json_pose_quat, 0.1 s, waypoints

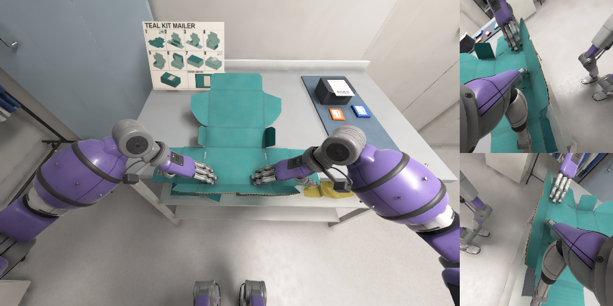R 367 -182 836, -6 -23 -97, 24 94 -24, 96, tips -5 -27 113, 29 146 93, 4 158 96, -18 145 97. L 380 155 836, -4 24 -97, -15 96 24, 96, tips -20 22 109, 27 -142 98, 9 -155 100, -18 -145 97. Base. Head 0 54. Camera 150 0 1326, 58 0 -81, 0 -100 0
{"right": {"position": [0.367, -0.182, 0.836], "rotation": [0.015, -0.123, -0.985, 0.121], "gripper": 0.096, "thumb": [-0.005, -0.027, 0.113], "index": [0.029, 0.146, 0.093], "middle": [0.004, 0.158, 0.096], "ring": [-0.018, 0.145, 0.097]}, "left": {"position": [0.380, 0.155, 0.836], "rotation": [0.011, 0.077, -0.990, -0.121], "gripper": 0.096, "thumb": [-0.020, 0.022, 0.109], "index": [0.027, -0.142, 0.098], "middle": [0.009, -0.155, 0.100], "ring": [-0.018, -0.145, 0.097]}, "base": [0.000, 0.000, 0.000], "head": [0.001, 0.951]}

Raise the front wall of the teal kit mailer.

{"right": {"rotation": [0.015, -0.122, -0.985, 0.122], "thumb": [-0.006, -0.028, 0.112], "index": [0.028, 0.144, 0.096], "middle": [0.004, 0.158, 0.097], "ring": [-0.018, 0.145, 0.098]}, "left": {"position": [0.379, 0.156, 0.835], "rotation": [0.012, 0.077, -0.989, -0.124], "thumb": [-0.020, 0.024, 0.108], "middle": [0.009, -0.146, 0.110], "ring": [-0.017, -0.145, 0.097]}, "head": [0.003, 0.950]}
